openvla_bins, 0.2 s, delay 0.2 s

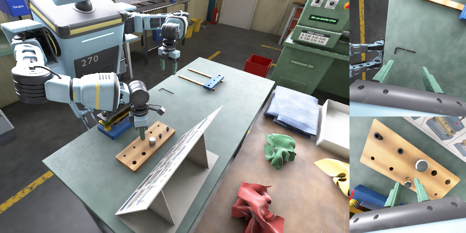R -140 71 804, -4 74 67, 17 66 -73, 34. L -35 -262 1052, -5 74 67, 82 41 -40, 70. Base. Camera 660, 4 -74 -67

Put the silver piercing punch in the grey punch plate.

128 128 128 128 128 128 0 128 128 128 128 128 128 162 128 128 128
